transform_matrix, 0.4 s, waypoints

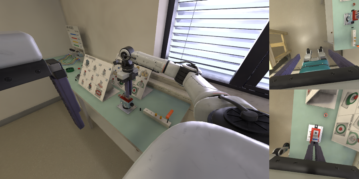R 494 -445 138, 0 0 -100, -1 -100 0, 9. L 304 -25 363, 0 0 -100, 0 -100 0, 128. Base. Head -50 35. Camera 127 -67 541, 53 -63 -57, -77 -64 0
right matrix: 1.000 -0.009 0.004 0.494 -0.009 -1.000 -0.002 -0.445 0.004 0.001 -1.000 0.138; gripper: 0.009
left matrix: 1.000 0.001 0.000 0.304 0.001 -1.000 -0.002 -0.025 0.000 0.002 -1.000 0.363; gripper: 0.128
base: 0.000 0.000 0.000
head: -0.872 0.611

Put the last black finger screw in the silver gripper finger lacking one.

right matrix: 1.000 -0.010 0.004 0.493 -0.010 -1.000 -0.001 -0.445 0.004 0.001 -1.000 0.133; gripper: 0.000
